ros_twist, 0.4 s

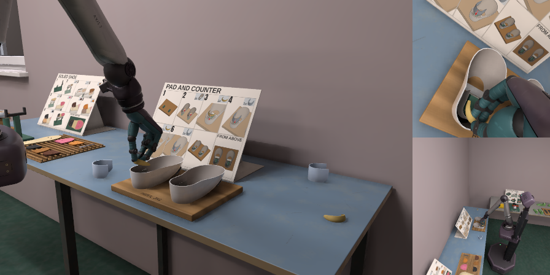R 428 -4 883, -30 -6 -95, 95 11 -31, 2, tips 15 38 124, 24 54 125, 7 55 125, -10 42 59, -22 41 54. Base. Camera 24 -810 1160, 60 76 -24, 78 -62 0

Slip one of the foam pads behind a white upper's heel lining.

twist: {linear: {x: 0.002, y: -0.001, z: -0.018}, angular: {x: -0.01, y: 0.00, z: 0.02}}
gripper: {position: 0.000}
thumb: {thumb_x: 0.000, thumb_y: 0.000, thumb_z: 0.000}
index: {index_x: 0.000, index_y: 0.000, index_z: 0.000}
middle: {middle_x: 0.000, middle_y: 0.000, middle_z: 0.000}
ring: {ring_x: 0.000, ring_y: 0.000, ring_z: 0.000}
little: {little_x: 0.000, little_y: 0.000, little_z: 0.000}
cmd_vel: {linear: {x: 0.000, y: 0.000}, angular: {z: 0.000}}
